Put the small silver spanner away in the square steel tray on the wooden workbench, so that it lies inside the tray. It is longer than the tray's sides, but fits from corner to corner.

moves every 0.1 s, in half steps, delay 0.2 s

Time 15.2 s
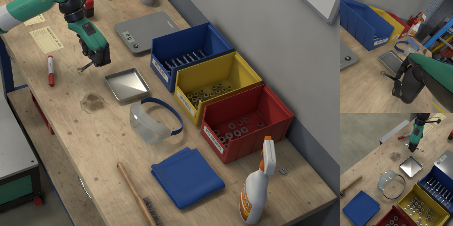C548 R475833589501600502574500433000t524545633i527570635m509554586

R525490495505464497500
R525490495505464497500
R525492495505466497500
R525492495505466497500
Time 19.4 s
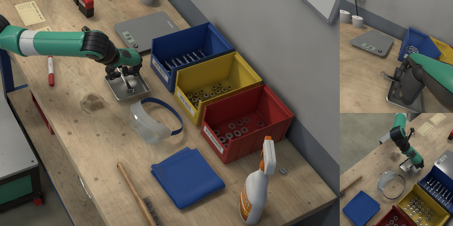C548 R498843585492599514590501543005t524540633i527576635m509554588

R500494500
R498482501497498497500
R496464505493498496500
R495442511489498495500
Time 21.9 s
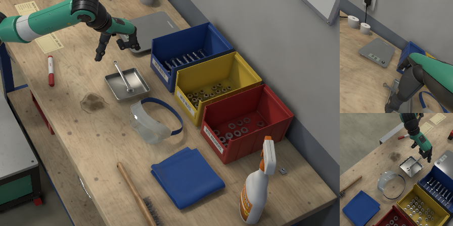C548 R493822593501600500588499547083t521487652i521627654m509554592

R484522491510500480500t500512500i500492499
R484526491511500478500t500513500
R488528492513502479500t500512500i500495499
R493530496513502479500t500512500i500490500
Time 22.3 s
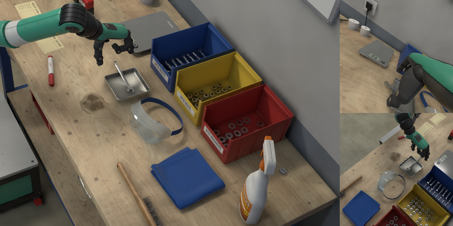C548 R490826591513599506587486547059t521503653i522612655m509554592

R494530498513500479500t500511500i500488500
R500530500513500479500t500510500i500489500
R504530501511500478500t500509500i500489500
R505528504511500478500t500508500i501488500
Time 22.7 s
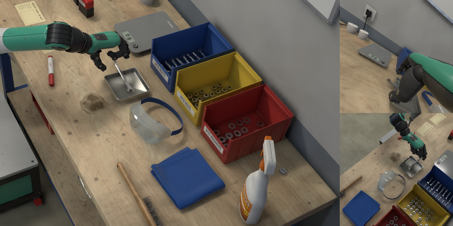C548 R490832591529594516584467544039t521518653i522601655m509554592

R505526504511500478500t500509500i501488500
R506518502509500484500t500509500i501487500
R504510501505500491500t500510500i500494500
R502506501t500503500i501495500m499500501
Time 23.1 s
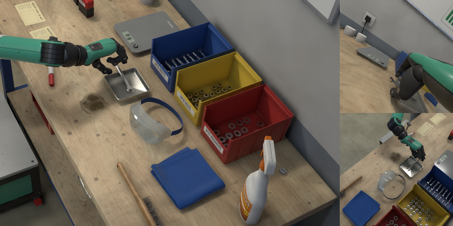C548 R491838592543587523577451541021t521528653i522586655m509554592

R500502500501500498500t500504500
Rt500502499i501495499m499500500
Rt501510497i502488497m500500497
Rt500502500i500498500m501500500
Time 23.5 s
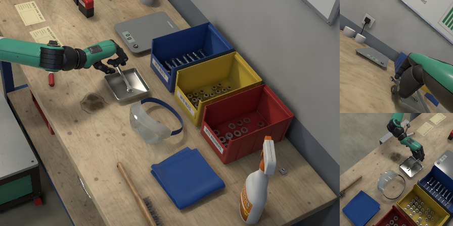C548 R492838592546585524575448540011t521535653i524580655m508554593

Rt500501501i500499501
Rt499499502i499501502m500500502
Rt500503501i500497501
Rt500505500i501495500
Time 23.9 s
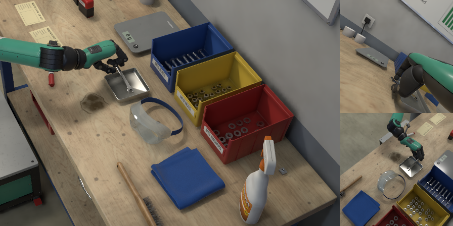C548 R492838592546585524575448540005t522539653i524575655m509554593

Rt500506500i501493500
Rt500506500i501494500
Rt500502499i500497499m500500499
Rt500503498i500497498m500500497
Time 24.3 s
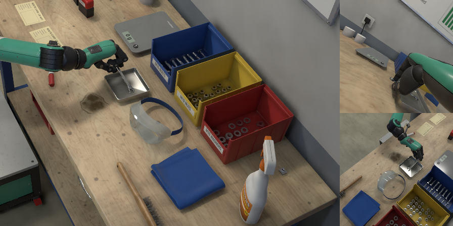C548 R492838592546585524575448540000t522544654i525570656m508554593

Rm500499496
Rt500506499i501495499m500500496
Rm500500496
Rt500504500m500500496
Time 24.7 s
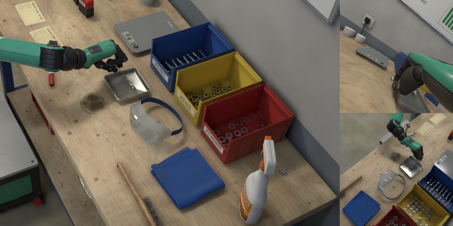C548 R492838592546585524575448540000t522546652i525567654m508554590

R500498500499500502500m500500496
R499492498495492511500
R496484493488484519500m500501498
R496482486484478525500
